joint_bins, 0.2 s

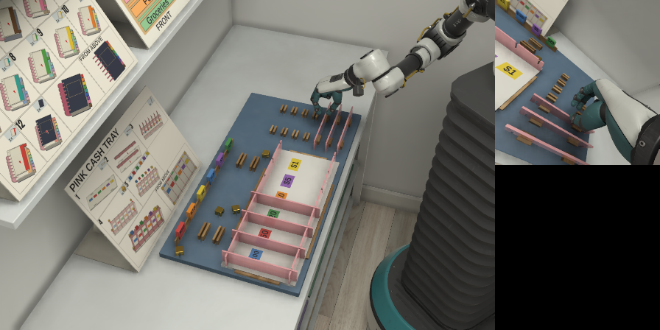R joints -24 33 124 -10 -79 69, 320 -418 103, 7 -8 -99, 64 -76 11, 12, tips 15 33 124, 24 61 125, 7 61 125, -10 40 66, -22 39 60. Torso joints 457. Base. Camera 1239 682 1261, -36 -62 -70, -85 52 -2

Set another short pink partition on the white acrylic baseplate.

127 120 118 120 137 132 33 128 128 128 128 128 128 128 128 128 128 128 128 128 128 128 128 128 128 128
